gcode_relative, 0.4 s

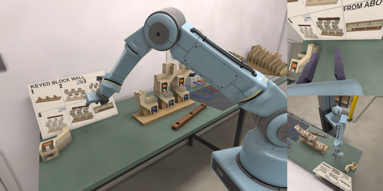R 620 -453 159, 54 -56 -63, -79 -59 -15, 39. Camera 479 292 455, -13 -92 -37, -98 17 -8

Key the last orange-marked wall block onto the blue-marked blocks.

G91 G1 X76.2 Y34.2 Z-30.0 A1.0 B6.8 C-8.8 S39.2
